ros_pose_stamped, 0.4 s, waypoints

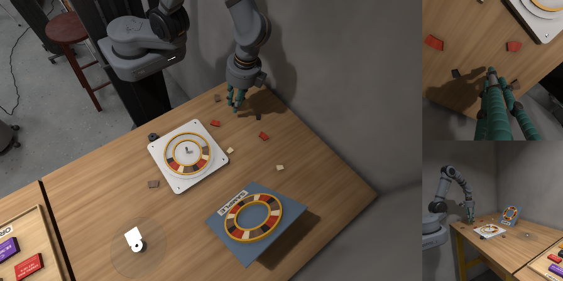R 455 195 54, 0 -2 -100, -11 -99 2, 26. Base. Camera 785 -159 681, -37 28 -89, 57 82 2
pose: {position: {x: 0.4546, y: 0.1955, z: 0.0538}, orientation: {x: 0.998, y: -0.056, z: 0.001, w: 0.011}}
gripper: {position: 0.0264}
base: {forward: 0.0000, left: 0.0000, turn_left: 0.000}

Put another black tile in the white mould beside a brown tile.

pose: {position: {x: 0.5027, y: 0.0640, z: 0.0520}, orientation: {x: 0.986, y: 0.158, z: -0.010, w: 0.041}}
gripper: {position: 0.0219}
base: {forward: 0.0000, left: -0.0002, turn_left: 0.000}
